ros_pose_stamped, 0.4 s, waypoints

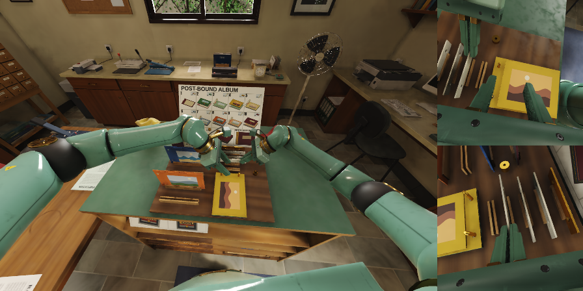R 522 -168 48, 13 63 -76, 98 -21 -1, 2. L 444 -79 122, -12 -55 -82, -98 20 1, 45. Base. Head -7 46. Camera 124 -10 570, 69 -8 -72, -12 -99 0
right_pose: {position: {x: 0.5224, y: -0.1683, z: 0.0481}, orientation: {x: -0.732, y: -0.588, z: -0.266, w: 0.219}}
right_gripper: {position: 0.0024}
left_pose: {position: {x: 0.4436, y: -0.0795, z: 0.1219}, orientation: {x: 0.606, y: -0.739, z: 0.184, w: 0.232}}
left_gripper: {position: 0.0448}
base: {forward: 0.0000, left: 0.0000, turn_left: 0.000}
head: {pan: -0.121, tilt: 0.798}

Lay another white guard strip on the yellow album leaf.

right_pose: {position: {x: 0.4885, y: -0.1581, z: 0.0871}, orientation: {x: -0.809, y: -0.441, z: -0.242, w: 0.303}}
right_gripper: {position: 0.0000}
left_pose: {position: {x: 0.4434, y: -0.0796, z: 0.1264}, orientation: {x: 0.579, y: -0.760, z: 0.196, w: 0.219}}
base: {forward: 0.0000, left: -0.0001, turn_left: 0.000}
head: {pan: -0.122, tilt: 0.799}
